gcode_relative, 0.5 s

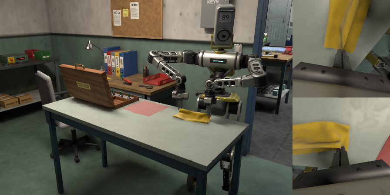R 332 -193 52, 0 1 -100, 16 -99 0, 2. L 349 15 52, 0 -1 -100, -100 -4 0, 2. Base. Camera 1953 413 680, -84 -45 -30, -47 88 -1

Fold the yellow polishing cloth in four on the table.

T1 G91 G1 X-4.7 Y0.0 Z-22.8 A-0.4 B0.2 C4.6 S1.3
T2 G91 G1 X-10.7 Y-0.5 Z-23.0 A0.0 B-0.1 C0.6 S0.0
